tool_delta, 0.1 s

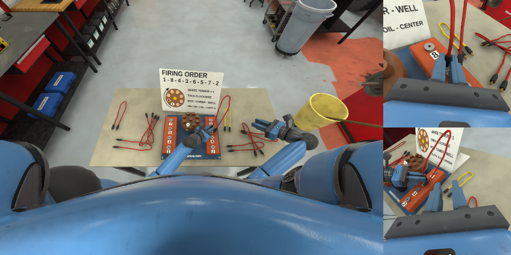R 350 609 339, -61 44 66, 73 0 68, 23. L 129 751 381, 64 42 64, 71 0 -70, 13. Base. Head 0 63. Camera 831, 0 89 45, 100 0 0

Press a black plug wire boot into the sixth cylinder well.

R500500500 L502499500500500500515 B500500500
